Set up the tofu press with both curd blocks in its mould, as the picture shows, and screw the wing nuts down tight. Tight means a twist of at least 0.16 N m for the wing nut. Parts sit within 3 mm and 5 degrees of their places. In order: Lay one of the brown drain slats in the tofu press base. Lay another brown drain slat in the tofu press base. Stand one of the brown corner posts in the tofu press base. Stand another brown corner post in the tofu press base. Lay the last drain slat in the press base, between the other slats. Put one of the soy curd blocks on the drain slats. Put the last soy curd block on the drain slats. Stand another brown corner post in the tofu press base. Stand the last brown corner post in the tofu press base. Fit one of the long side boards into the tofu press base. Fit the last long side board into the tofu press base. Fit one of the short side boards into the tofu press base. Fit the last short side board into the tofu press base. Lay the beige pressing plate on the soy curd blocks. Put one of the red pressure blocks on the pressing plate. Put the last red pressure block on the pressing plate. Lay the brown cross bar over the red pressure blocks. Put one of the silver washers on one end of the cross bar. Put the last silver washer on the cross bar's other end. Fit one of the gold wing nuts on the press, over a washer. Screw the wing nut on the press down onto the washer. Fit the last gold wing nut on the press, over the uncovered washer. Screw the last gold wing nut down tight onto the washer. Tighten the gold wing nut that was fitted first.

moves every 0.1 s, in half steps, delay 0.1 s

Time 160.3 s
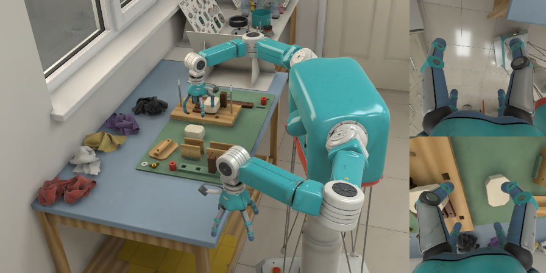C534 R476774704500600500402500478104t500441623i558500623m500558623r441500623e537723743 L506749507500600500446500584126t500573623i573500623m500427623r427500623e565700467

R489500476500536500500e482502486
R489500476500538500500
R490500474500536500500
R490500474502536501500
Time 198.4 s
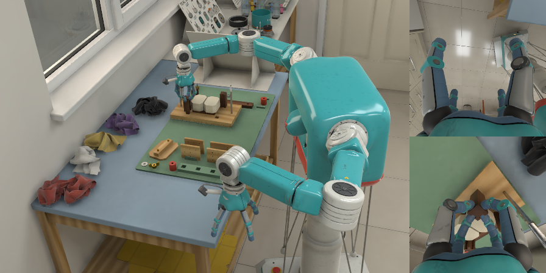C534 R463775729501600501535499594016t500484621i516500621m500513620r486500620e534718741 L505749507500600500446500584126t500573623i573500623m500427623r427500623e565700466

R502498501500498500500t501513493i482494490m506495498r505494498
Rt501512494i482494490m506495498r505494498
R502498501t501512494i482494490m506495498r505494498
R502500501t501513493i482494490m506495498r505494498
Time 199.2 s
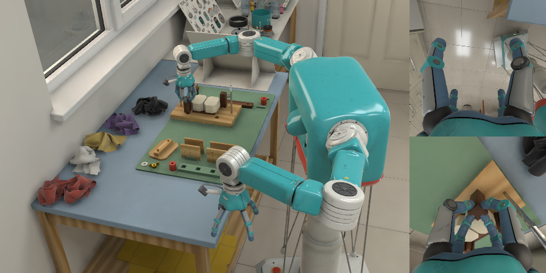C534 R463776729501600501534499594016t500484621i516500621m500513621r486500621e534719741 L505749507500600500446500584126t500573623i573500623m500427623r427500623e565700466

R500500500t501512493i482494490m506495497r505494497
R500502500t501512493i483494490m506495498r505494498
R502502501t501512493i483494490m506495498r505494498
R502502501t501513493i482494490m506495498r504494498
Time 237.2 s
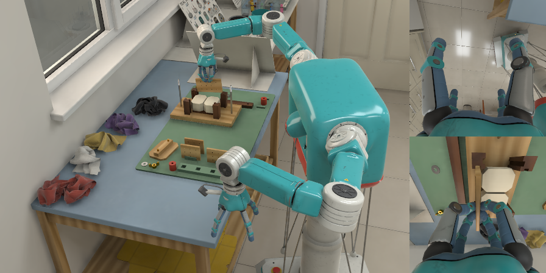C534 R488762747499600499410499457008t500490622i511500622m500511623r489500622e560705754 L505750507500600500446500584126t500573623i573500623m500427623r427500623e565701466

hold
hold
R502496501
hold
R502494501
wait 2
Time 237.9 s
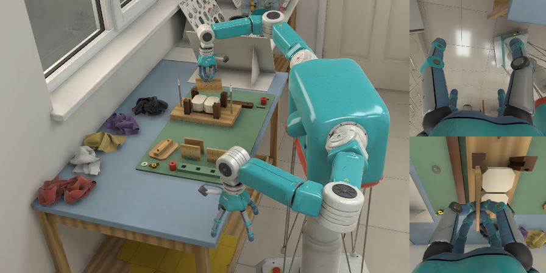C534 R488762747499600499410499457008t500490622i511500622m500511623r489500622e560705754 L505750507500600500446500584126t500573623i573500623m500427623r427500623e565701466

R501496498499502502500
hold
hold
R500496500t500514492i481500488r521500486
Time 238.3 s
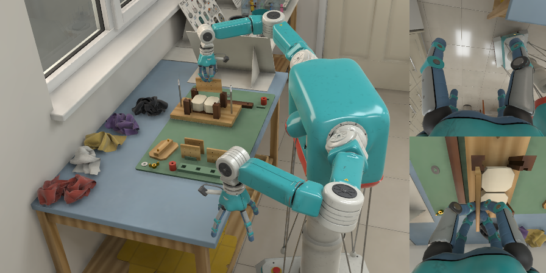C534 R488762746498600499409498458008t500490622i511500622m500511623r489500622e561704754 L505750507500600500446500584126t500573623i573500623m500427623r427500623e565701466

hold
hold
hold
hold
R501496498
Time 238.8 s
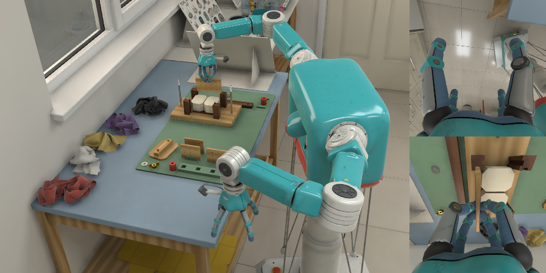C534 R488762746498600499409498458008t500489623i511500622m500511623r489500622e561705754 L505750507500600500446500584126t500573623i573500623m500427623r427500623e565701466

hold
R501496498
R501496498498500499500
R498496499499500497500
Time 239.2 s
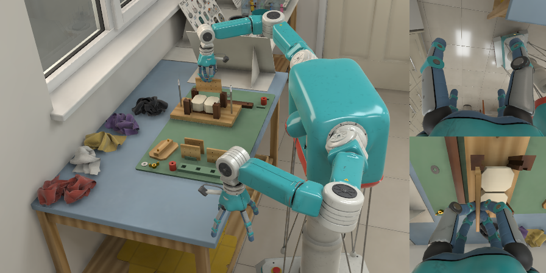C534 R487762746498600499409498458008t500489623i511500622m500511623r489500622e560705754 L505750507500600500446500584126t500573623i573500623m500427623r427500623e565701466

R497496501499500497500
R499496502499500497500
R499496502497500497500
R499494502498500495500
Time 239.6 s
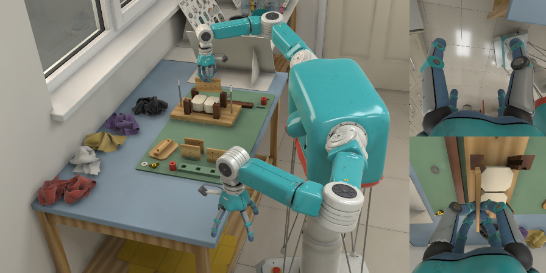C534 R487762746501600498409500458008t500489623i511500622m500511623r489500622e559706753 L505750507500600500446500584126t500573623i573500623m500427623r427500623e565701466

R497494501
R497496501499500497500
hold
hold
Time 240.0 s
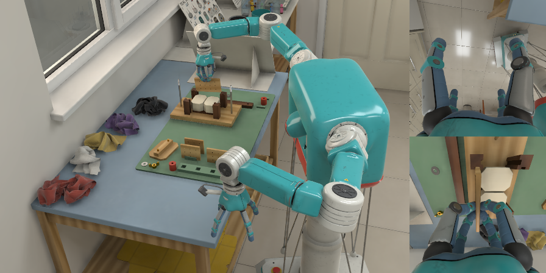C534 R486761747504600496409502458008t500489623i511500622m500511623r489500622e557707753 L505750507500600500446500584126t500573623i573500623m500427623r427500623e565701467

hold
hold
R502496501501500503500
hold
hold
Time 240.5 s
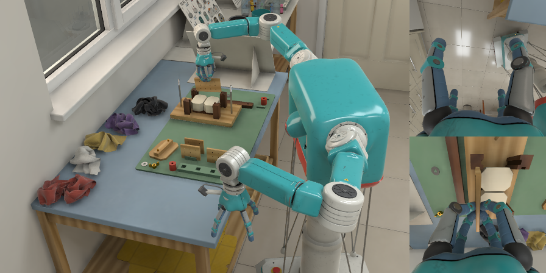C534 R486761747502600497409501458008t500489623i511500622m500511623r489500622e557706753 L505750507500600500446500584126t500573623i573500623m500427623r427500623e565701466

R501498498502500501500
R501498498501500503500
R500496500501500503500
hold
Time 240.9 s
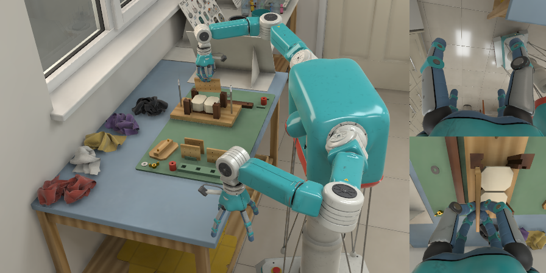C534 R486762747501600497409500458008t500489623i511500622m500511623r489500622e558706753 L505750507500600500446500584126t500573623i573500623m500427623r427500623e565701466

hold
hold
hold
R503496499
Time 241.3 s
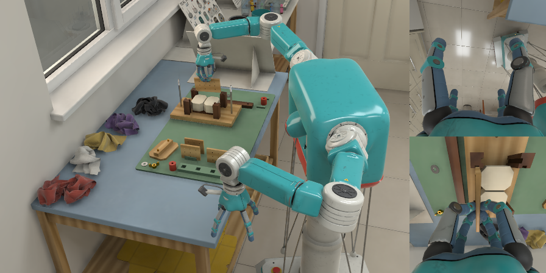C534 R486761747501600498409500458008t500489623i511500622m500511623r489500622e558706753 L505750507500600500446500584126t500573623i573500623m500427623r427500623e565701466

hold
hold
R502496501501500503500
R504496502
